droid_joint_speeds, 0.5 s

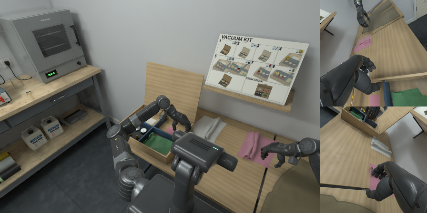R joints 93 46 -69 79 105 -76 -38, 580 -206 122, 0 -1 -100, 34 94 -1, 47, tips 15 16 124, 21 78 126, 4 78 125, -13 79 122, -28 81 109. L joints 82 59 -52 95 104 -83 -34, 504 265 140, 0 0 -100, -36 93 0, 43, tips 15 -18 124, 21 -76 125, 4 -76 125, -13 -77 121, -28 -78 110. Torso joints 187. Base. Camera -151 -108 903, 63 49 -60, 58 -81 -6

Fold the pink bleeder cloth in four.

[0.00, 0.00, 0.00, 0.00, 0.00, 0.00, 0.00, 0.51, 0.000, 0.000, 0.000, 0.000, 0.000, 0.000, 0.000, 0.000, 0.000, 0.000, 0.000, 0.000, 0.000, 0.000, 0.000, 0.15, -0.44, -0.19, 0.03, -0.41, 0.17, 0.70, 0.55, 0.000, 0.000, 0.000, 0.000, 0.000, 0.000, 0.000, 0.000, 0.000, 0.000, 0.000, 0.000, 0.000, 0.000, 0.000, 0.000, 0.000, 0.000, 0.000]
